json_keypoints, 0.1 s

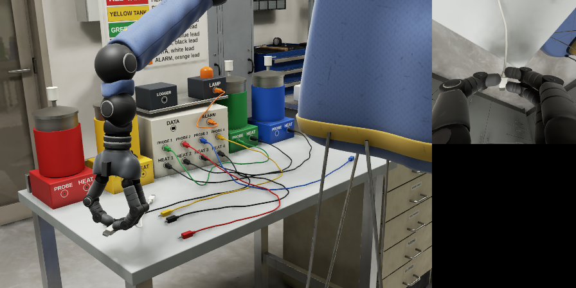R 567 263 88, -3 18 -98, -95 -31 -3, 6, tips 0 -17 159, 15 10 161, -15 14 161. Base. Camera -270 896 575, 62 -73 -28, -77 -64 -3
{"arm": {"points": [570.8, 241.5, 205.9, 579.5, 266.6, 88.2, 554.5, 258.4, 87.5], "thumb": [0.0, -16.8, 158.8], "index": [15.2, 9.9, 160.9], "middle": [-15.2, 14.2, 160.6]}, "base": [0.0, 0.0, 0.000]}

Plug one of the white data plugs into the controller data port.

{"arm": {"points": [557.6, 201.0, 222.9, 565.0, 225.4, 105.2, 545.5, 221.1, 104.8], "thumb": [0.0, -8.9, 154.8], "index": [15.2, 3.3, 157.4], "middle": [-15.2, 7.5, 157.4]}, "base": [0.0, 0.1, 0.000]}
